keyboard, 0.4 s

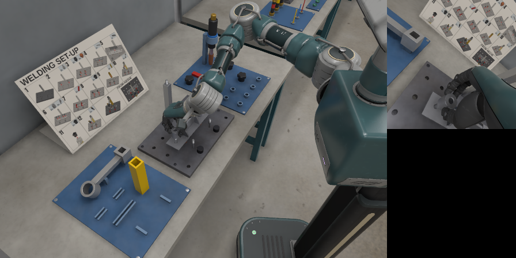R -57 771 658, 0 100 0, -85 0 53, 20, tips 15 29 124, 24 64 125, 6 64 125, -10 42 56, -22 42 51. Base. Camera 860, 0 76 65, 100 -1 0

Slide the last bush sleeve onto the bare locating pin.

> f3 x15
